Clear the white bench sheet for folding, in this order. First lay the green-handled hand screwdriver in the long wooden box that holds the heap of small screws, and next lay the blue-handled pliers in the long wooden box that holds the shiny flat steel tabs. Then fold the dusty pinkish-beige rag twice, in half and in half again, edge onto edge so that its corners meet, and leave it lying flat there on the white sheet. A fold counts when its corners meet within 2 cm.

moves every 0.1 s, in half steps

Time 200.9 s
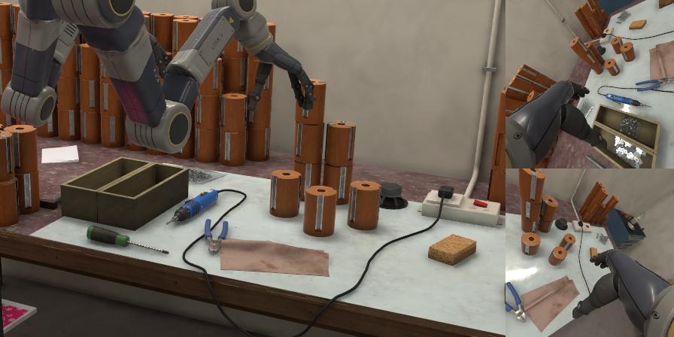C518 R517596660500600500592500540096t515488623i521606624m504606625r487607622l472604602e462593596 L438596719500600500408500460096t515512623i521394624m504394625r487393622l472396602e383603673

R499498498 L499498498
Lm500502500
Li498500500m500519499r500511501l500502501
R499500496 L499498496i496500500m500544485r500542494l502524507
Li495500500m502556462r502564467l506554496
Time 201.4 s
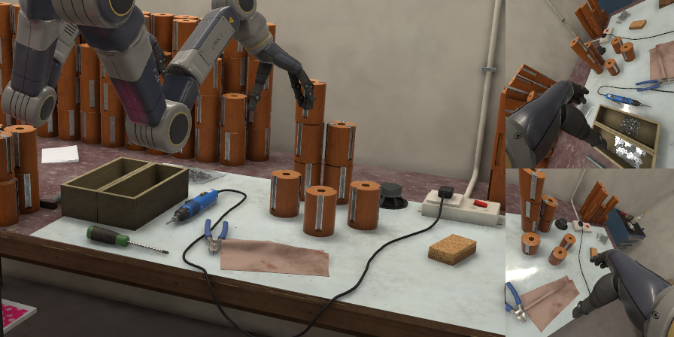C518 R517596660500600500592500540096t515488623i521606624m504606625r487607622l472604602e462593597 L438596719500600500408500460086t515512623i518395624m504426618r487421621l473409608e383603673

Lm502543456r503553448l507562468
Li498500500m502519468r502525453l504539454
Lm501505486l501512464
Lm500501494l501500485
Lt500499500i499501500m500500495r500500497l501500494
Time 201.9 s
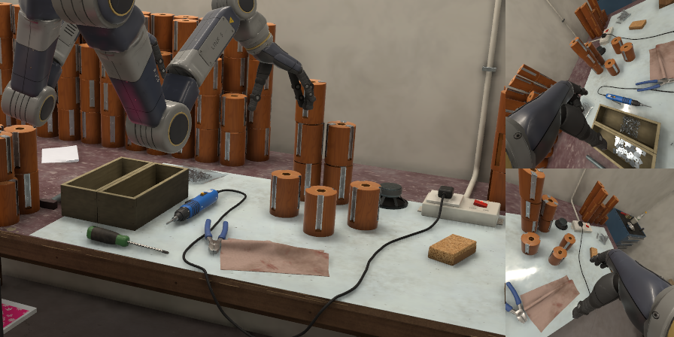C518 R517596660500600500592500540096t515488623i521606624m504606625r487607622l472604602e462593596 L438596719500600500408500460071t515512623i516395624m506457577r490460568l478461563e383603673

L499510488500496500500t500491501i499509501
L498526474498490501500t500488501i500511501e537520444
L497540460497482502500t500485501i500515501e562524404
L497554447496476505500t500487500i500513500
L496562440496472505500t500487500i500513500e587496340
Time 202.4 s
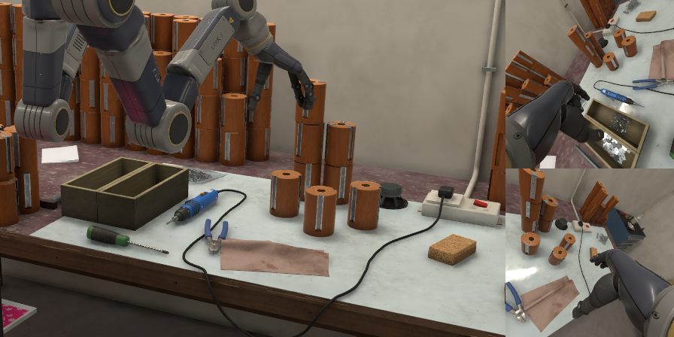C518 R518596660500600500592500540096t515488623i521606624m504606625r487607622l472604602e462593596 L438606710498600497416497447044t515494624i515414625m506456574r490460566l479461560e396607653

L496566435495472506500t500492500i500507500e568472332
L492572430493472508500t500487500i501511500m500500499r500499499l500500499e532450334
L489576430493468508500t500496500i500505500m501500500r500499500e511428340
L490578427493468508500t500497500m501500500e508410353
L492578428495468506500t500493499i500509499m500500499r500500499
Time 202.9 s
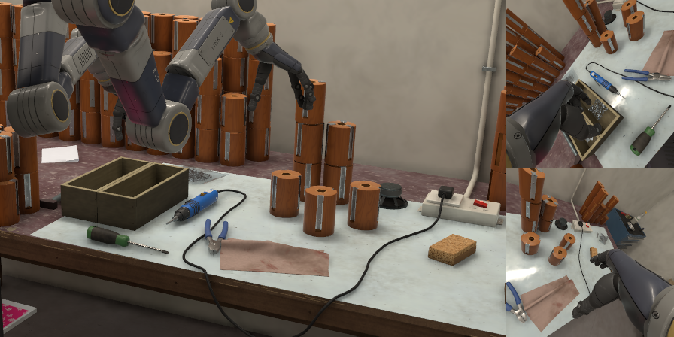C518 R517596660500600500592500540096t515488623i521606624m504606625r487607622l472604602e462593597 L435627691494599489435488425029t515484624i515423625m507456574r490459566l478461559e406592608

L495578428495468506500t500501500i500499500m499500500r500501500
L494578429495468506500t500501500
L495578431495470506500m500500501r500500501e526414442
L494580436495474504500t500501500e532432463
L496582445497478502500
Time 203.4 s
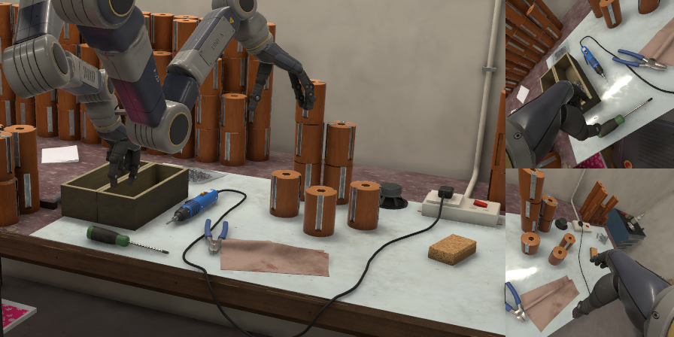C518 R518596659500600500592500540096t515488623i521606624m504606625r487607622l472604602e462593597 L434649672493598482458480411029t515484624i515423625m506456574r490460566l478461559e410568589

L497582454500486503500
L499574463498492501500
R497498500 L497556477
L497536487500498500500
L498516494
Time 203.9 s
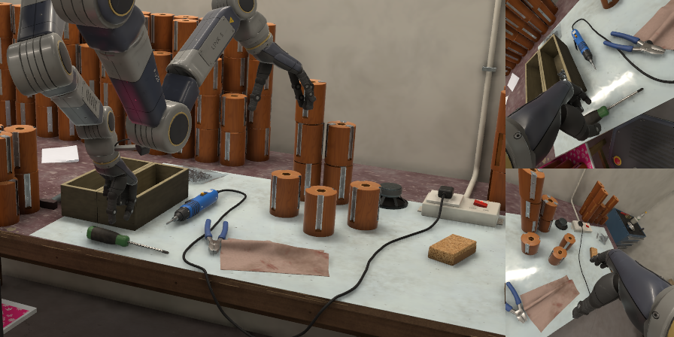C518 R517596660500600500592500540096t515488623i521606624m504606625r487607622l472604602e462593597 L433665665493598480464479409029t515484624i515423625m506456574r490460566l478461559e412567588

hold
hold
hold
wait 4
L496514498
L496530498
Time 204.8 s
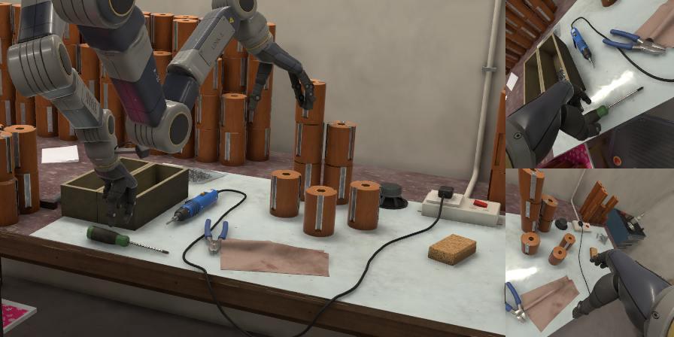C518 R518596660500600500592500540096t515488623i521606624m504606625r487607622l472604602e462593597 L433667665492598481464479409029t515484624i515423625m506456574r490460566l478461559e412568589

L497538500
L497540500
L497536502
L497528500
L497516500
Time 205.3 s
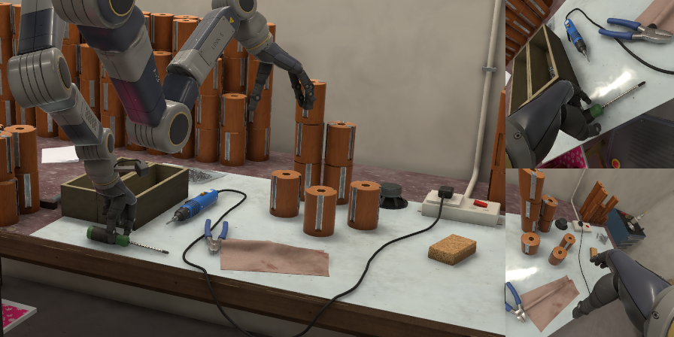C518 R518596660500600500592500540096t515488623i521606624m504606625r487607622l472604602e462593597 L433676665493598480464479409029t515484624i515423625m506456574r490460566l478461559e411573592

hold
hold
Lt500496500i500503500
L499500498t500495500i500504500
Lt500495500
Lt500496500i500504500
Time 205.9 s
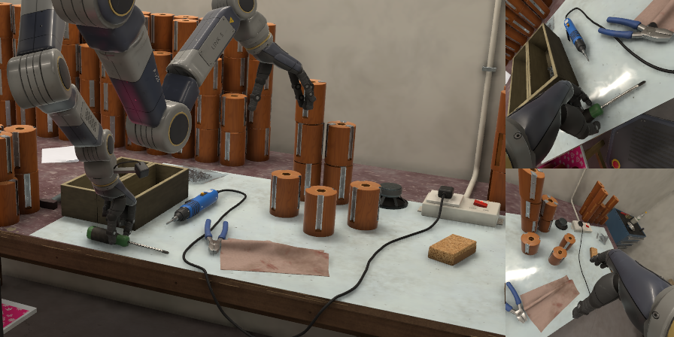C518 R518596660500600500592500540096t515488623i521606624m504606625r487607622l472604602e462593597 L433676665493598481464479409023t515480624i515426625m506456574r490460566l478461559e411574592

Lt500496500i500504500
hold
Lt500496500i500504500
Lt500496500i500504500
Lt500496500
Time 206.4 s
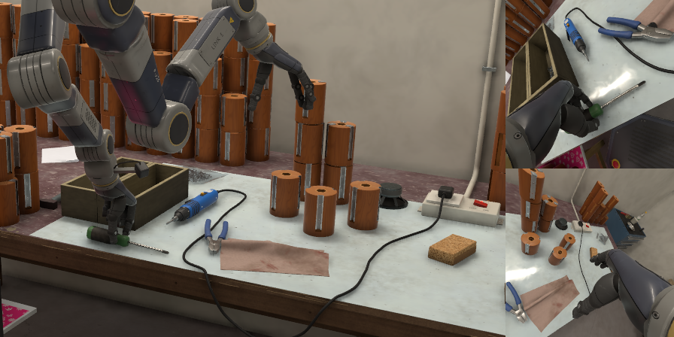C518 R518596660500600500592500540096t515488623i521606624m504606625r487607622l472604602e462593597 L433676665493598480464479409014t515474624i516432625m506456574r490460566l478461559e411574592

Lt500496500i500504500
Lt500496500i500504500
Lt500496500i500504500
Lt500494498i500506498
Lt501481493i502519493m500500497r500500497l501500498
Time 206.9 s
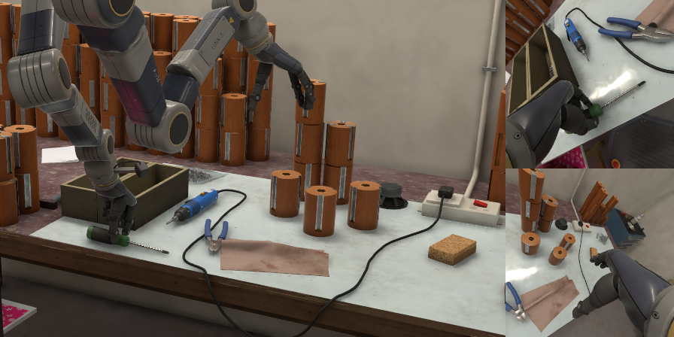C518 R518596660500600500592500540096t515488623i521606624m504606625r487607622l472604602e462593597 L433676665493598480464479409010t515471624i515435625m506456574r490460566l478461559e411574592

Lt503469487i505531486
Lt504465484i507534484m500500497r500500497l501499497
Lt504465484i507535483m500500497r500500497
Lt504464483i506535482m500500497r500500497l501500498
Li507536482m500500497r500500497l500500498
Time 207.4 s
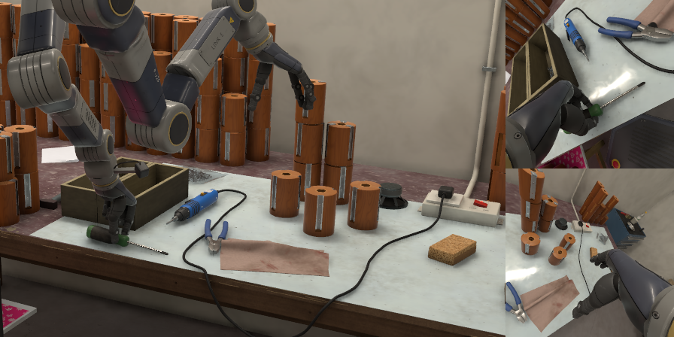C518 R518596660500600500592500540096t515488623i521606624m504606625r487607622l472604602e462593597 L433676665492598480464479409007t515469624i516436625m507456569r490460562l479460555e411574592

Lt504463482i507536481m500500497r500500497l500500498e518496501
Lt505463481i507537480m500500497l500500498e528492501
L499496498m500500497r500499497l500499498e526492500
L499478498502504499500m500500497l500499498e500488493
L499454498502510499500e475484484
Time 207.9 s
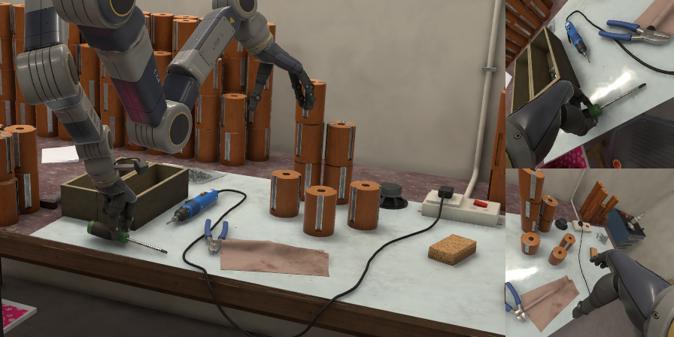C518 R518596660500600500592500540096t515488623i521606624m504606625r487607622l472604602e462593597 L433674665492598481463480409007t515468623i516436625m507456565r490459558l478459552e414572592

L499430498500516497500t505463482m500499498r500499498l500499499e463476478
L500412500500522497500e457472477
L500406507502528496500e468476484
L502412519502534496500r499498499l500499499e488492494
L503436540501542494500e495536519
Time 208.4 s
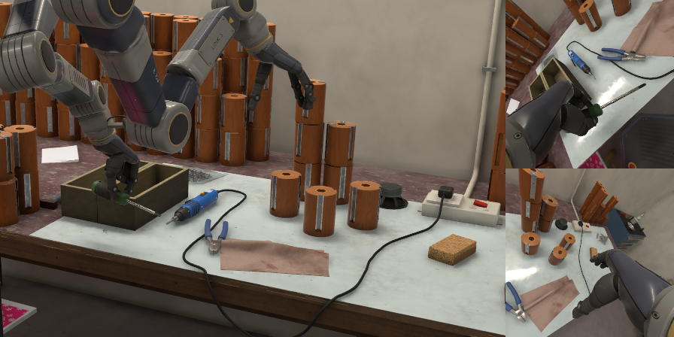C518 R517596659500600500592500540096t515488623i521606624m504606625r487607622l472604602e462593597 L433650668491598485439482423008t515468623i516436625m507455563r490458556l478458551e406566587

L506460564502550493500e488584550
L509480577504554492500e474610578
L511494583501554492500e470618602
L511500583501554492500
L511498583502554493500
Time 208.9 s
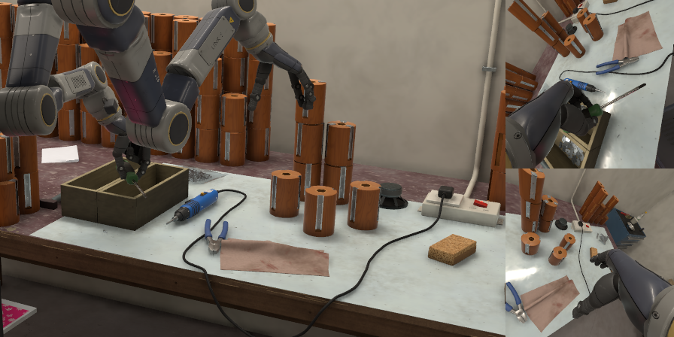C518 R517596660500600500592500540096t515488623i521606624m504606625r487607622l472604602e462593597 L437647690492599492408489463008t515468623i516436625m507455563r490457556l478458551e399593609

L509498581504554492500
L509498581503554490500
L511498583502552493500
L509496584502552493500
L509498581504552492500
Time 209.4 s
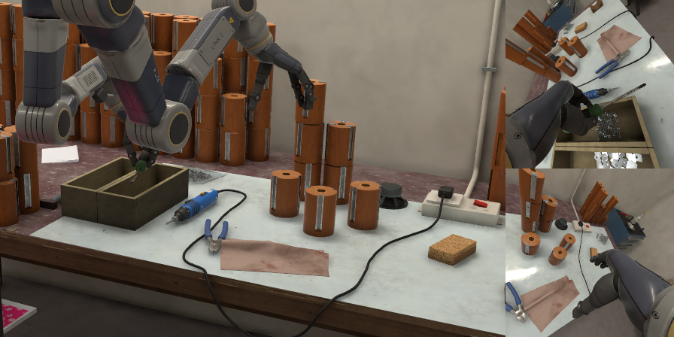C518 R517596660500600500592500540096t515488623i521606624m504606625r487607622l472604602e462593597 L440647713496600498401497513008t515468623i516436625m507455563r490457556l478458551e398607646

L509498577504550492500
L506496561504540495500
L504496542502528496500
L502496519500516497500
hold
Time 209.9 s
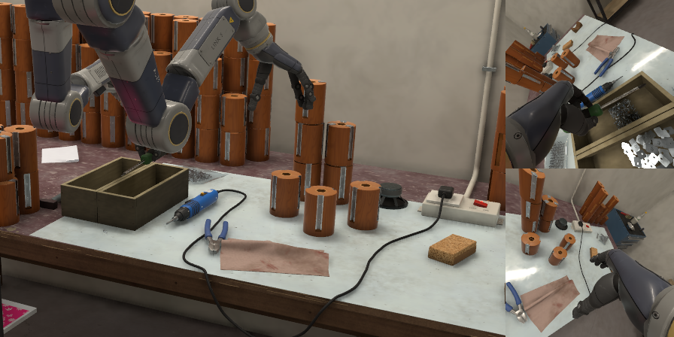C518 R517596660500600500592500540096t515488623i521606624m504606625r487607622l472604602e462593596 L442647726500600499409500541008t515468623i516436625m507455563r490457556l478458551e399606668

hold
hold
L499500498
hold
L500506500497500502500
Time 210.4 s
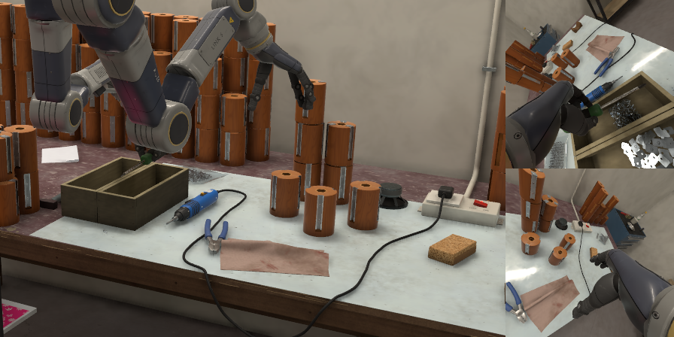C518 R517596660500600500592500540096t515488623i521606624m504606625r487607622l472604602e462593596 L442647726500600499408500540008t515468623i516436625m507455563r490457556l478458551e399606668

L500524500485500507500
L501544502476500511500
L501558504468500514500
L501562504470500513500e504478565
L501554502479500509500
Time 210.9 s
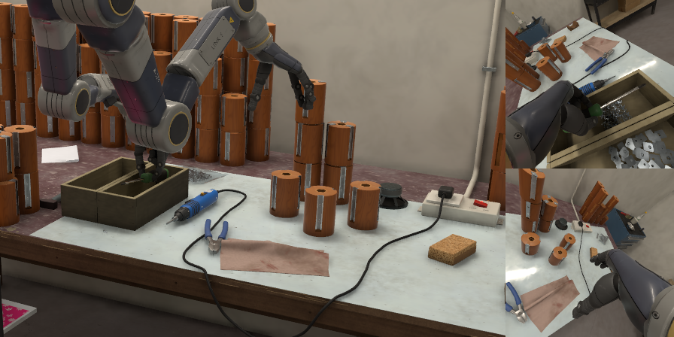C518 R518596660500600500592500540096t515488623i521606624m504606625r487607622l472604602e462593596 L442661726489596475409500540008t515468623i516436625m507455563r490457556l478458551e401602681

L499546498489498506500
L500536497t506463482m500500499
L499524496500500500500
L499510498
hold
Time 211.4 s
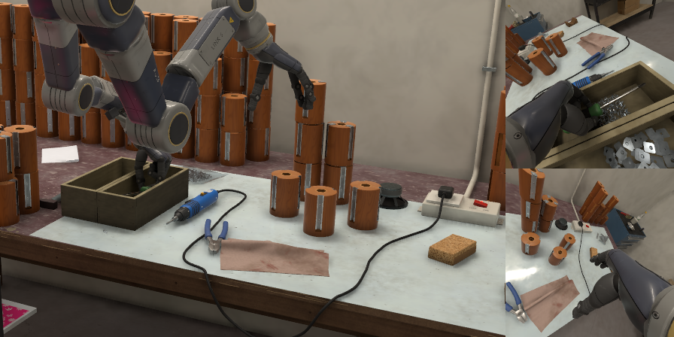C518 R517596660500600500592500540096t515488623i521606624m504606625r487607622l472604602e462593596 L442669726487595472408500540008t515468624i515436625m507455562r490457556l478458551e402600686

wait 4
L499496496
hold
hold
L500498497
hold
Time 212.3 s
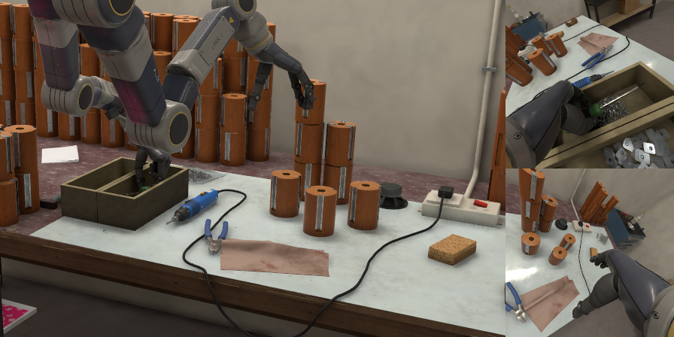C518 R517596660500600500592500540096t515488623i521606624m504606625r487607622l472604602e462593596 L442669726488595472408500540008t515468624i515436625m507455562r490457556l478458551e402601685

Lt505470487i506531486
Lt502488496i502513496
Lt500501500i500499500
Lt499502500i500498500
Lt499502500i500497500
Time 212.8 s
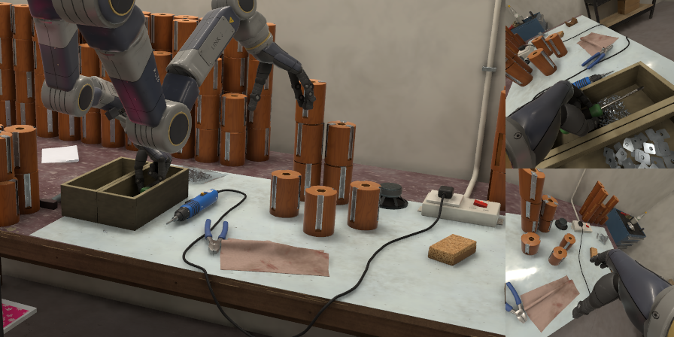C518 R517596660500600500592500540096t515488623i521606624m504606625r487607622l472604602e462593596 L442669726488595472408500540012t515471624i515434625m507455562r490457556l478458551e402601685

Lt500502500
L499496498i500498500
L499478498i500497500
L499456498
L499436496t499503500i500501500m500501504r500501502l500501501
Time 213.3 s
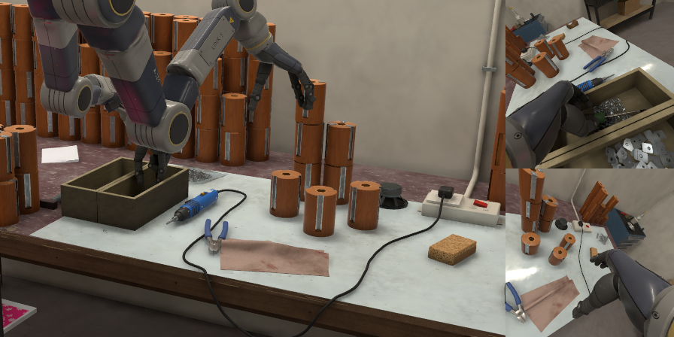C518 R518596660500600500592500540096t515488623i521606624m504606625r487607622l472604602e462593596 L442662726488595472408500540014t516473624i515431625m507455562r490457556l478458551e402601684

L499424496t500502500m500502507r500502506l501503503
L499434498i500501500m500502508r500501504l501503506
L499452498m500500506r501503505l501501504
L499474498m500499504r501502504l500500502
L499490498m499499503l500500502
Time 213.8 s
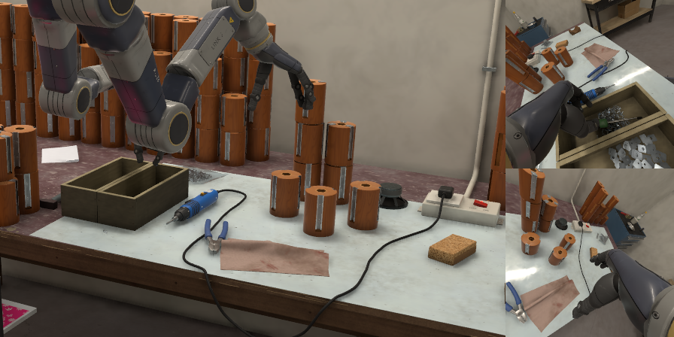C518 R517596660500600500592500540096t515488623i521606624m504606625r487607622l472604602e462593596 L442649726488595472408500540015t515474624i515432625m507457572r491461563l478460556e401602682

Lr500500502
Lm500500502r500500502
Ll500500502
Lm500500501r500499501
Lr499499501l501500502
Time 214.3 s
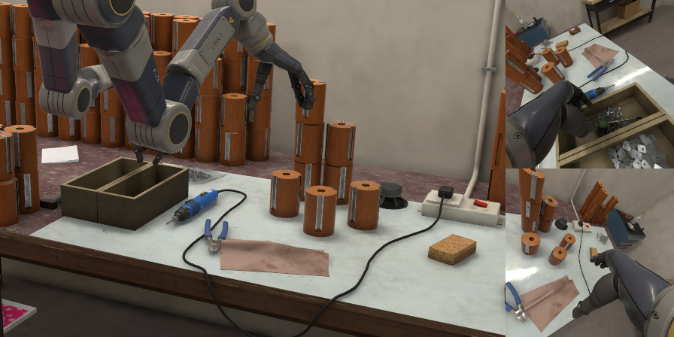C518 R517596660500600500592500540096t515488623i521606624m504606625r487607622l472604602e462593596 L442649726488595472408500540015t515474624i515432625m506457574r491460565l478461559e401602683

hold
hold
hold
hold
hold
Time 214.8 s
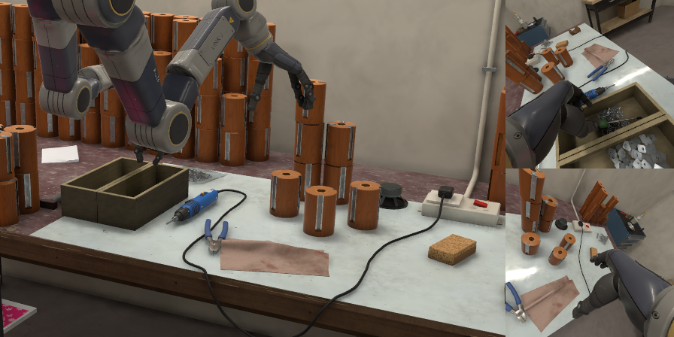C518 R517596660500600500592500540096t515488623i521606624m504606625r487607622l472604602e462593596 L442649726487595472408500540015t515474624i515432625m506457574r490460566l479461560e401602683

hold
hold
hold
hold
hold
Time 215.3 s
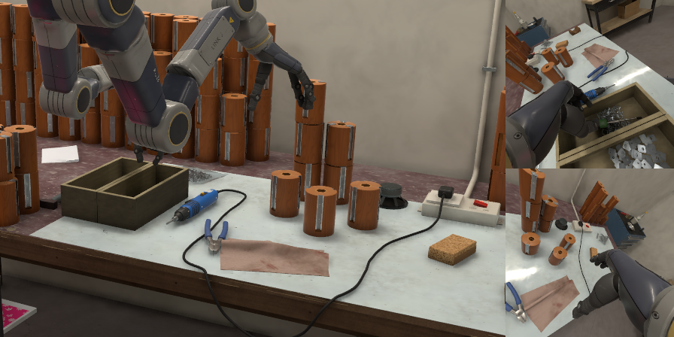C518 R517596660500600500592500540096t515488623i521606624m504606625r487607622l472604602e462593596 L442649726488595472408500540015t515474624i515432625m506457574r490460566l479461560e401602683

hold
hold
L515498483504496499500t500504500i500497500
L532498466506492498500t500512500i500488500
L550498447510486497500t500514500i500486500
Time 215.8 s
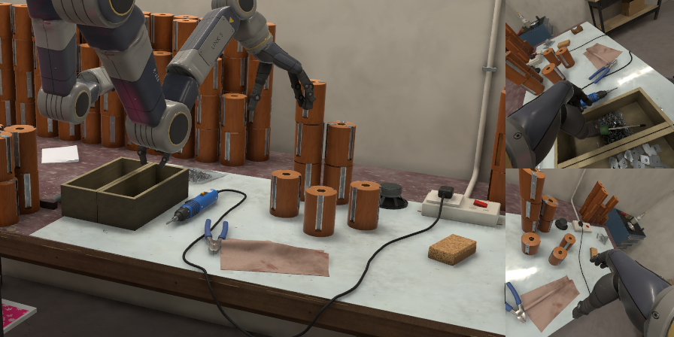C518 R517596660500600500592500540096t515488623i521606624m504606625r487607622l472604602e462593596 L447649721489596474407499536025t515481624i515425625m506457574r490460566l479461560e401603678

L563498434513482497500
L570498426515480496500i500496500
L573498424515480496500
L576498424515480496500
L576498424515480496500
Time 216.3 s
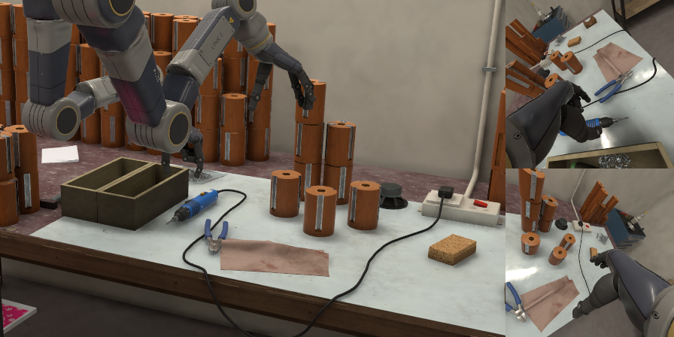C518 R517596660500600500592500540096t515488623i521606624m504606625r487607622l472604602e462593596 L465649704495599485402498520036t515489624i515418625m506457574r490460566l479461560e399607658

L574500423516480495500
L573502424516480495500
L566516424515482496500
L555534427513484497500
L535552438509490498500
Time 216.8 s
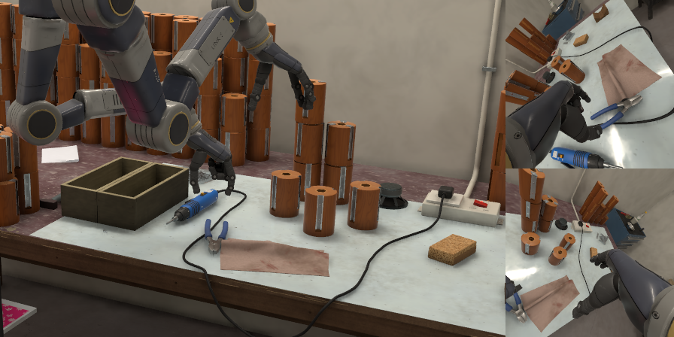C518 R517596660500600500592500540096t515488623i521606624m504606625r487607622l472604602e462593597 L485654682499600499400499501037t515489624i515418625m506457574r490460566l479461560e393607647

L518564451503496498500
L504558466502498499500
L499540478
L499520488
hold
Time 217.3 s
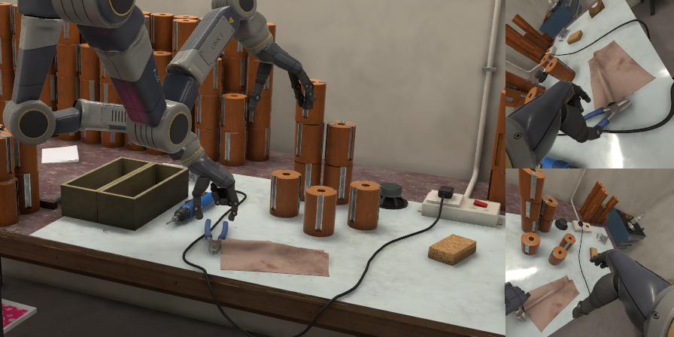C518 R517596660500600500592500540096t515488623i521606624m504606625r487607622l472604602e462593596 L486665676500600500400500499037t515489624i515418625m506457574r490460566l479461560e391606645

hold
hold
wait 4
L497514500
L497530500
L499536498
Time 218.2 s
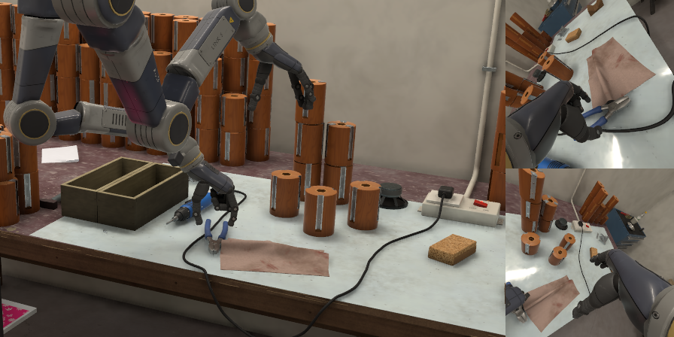C518 R517596660500600500592500540096t515488623i521606624m504606625r487607622l472604602e462593596 L486670676500600500400500499037t515489624i515418625m506457574r490460566l479461560e391606646

L500536497
L499532498
L499526498
L499514498
hold
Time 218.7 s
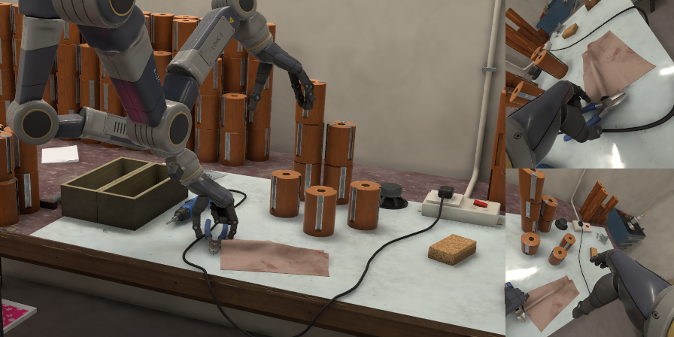C518 R517596660500600500592500540096t515488623i521606624m504606625r487607622l472604602e462593596 L486677676500600500400500499037t515489624i515418625m506457574r490460566l479461560e392607647

hold
Lt500495500i500504500
Lt500494500i500505500
Li500505500
Lt500496500i500505500
Lt500497500i500504500
Lt500497500i500499500
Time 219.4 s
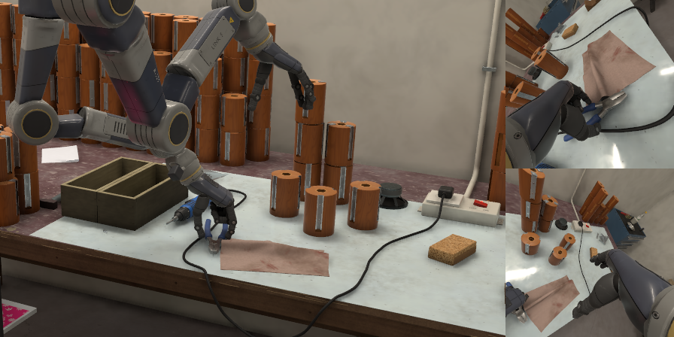C518 R517596660500600500592500540096t515488623i521606624m504606625r487607622l472604602e462593596 L486677676500600500400500499028t515483624i515424625m506457574r490460566l479461560e392607647

Lt500493499i500507499
Lt502477496i503523495m500500497r500500497l500500498
Lt503463489i505537487
Lt504460486i506540484m500500497l501500497
Lt504459484i503541483m500500497r500500497l501499497
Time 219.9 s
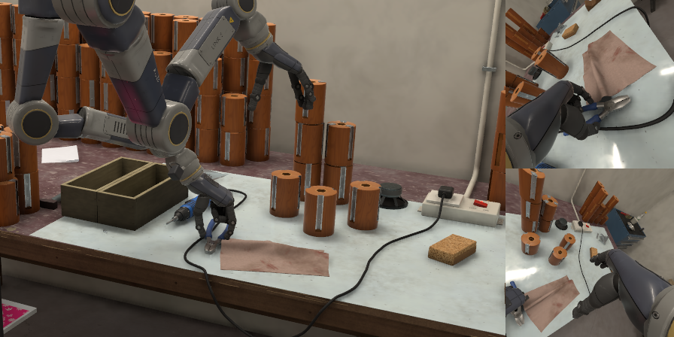C518 R517596660500600500592500540096t515488623i521606624m504606625r487607622l472604602e462593596 L486676676500600500400500499024t513480624i519426625m506457571r490460563l479461557e392607647

Li500540483m500500497
L497496500t507459485m500500497r500500497l500500498
L499478498500502500500m500500497r500500497l500500498
L499456498t507464487i504534487m500500497l500500498
L501424502500504500500
